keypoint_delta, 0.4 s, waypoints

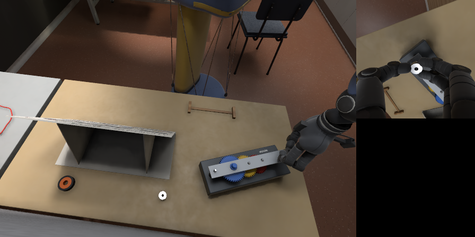R 384 536 215, -1 100 -1, -48 -1 -88, 13, tips 0 -20 158, 15 15 160, -15 16 161. Base. Camera 1472, 4 85 53, 100 -4 0

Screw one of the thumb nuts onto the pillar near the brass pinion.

R500502500495500488507501510t500504498i500496498m500496499 B500500500
